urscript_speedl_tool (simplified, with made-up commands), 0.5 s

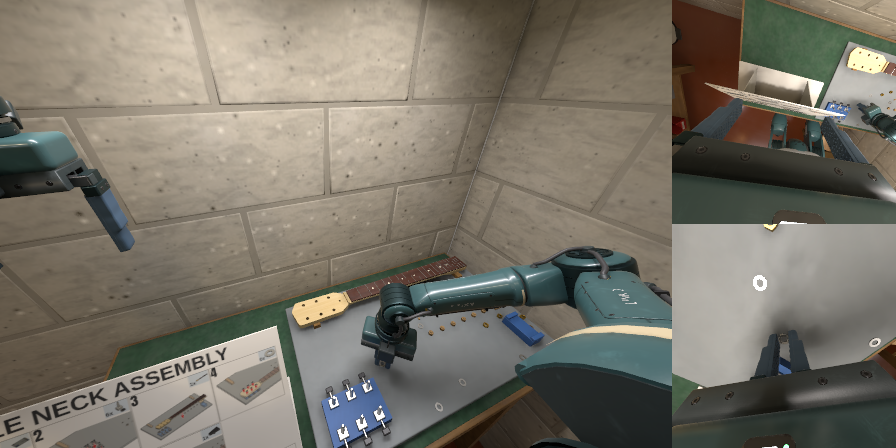R 114 568 284, -2 100 -1, 95 1 -32, 14. L -314 160 198, 0 100 0, 93 0 37, 110. Base. Head -22 32. Camera 608, 0 53 85, 100 0 0

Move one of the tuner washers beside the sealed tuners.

right: speedl(in_tool([0.002, -0.005, 0.015, 0.00, 0.00, 0.00]), a=5)
right: rq_move(228)
left: speedl(in_tool([0.000, 0.000, 0.000, 0.00, 0.00, 0.00]), a=5)
left: rq_move(0)
set_base([0.000, 0.000, 0.000])
set_head([0.00, 0.00])
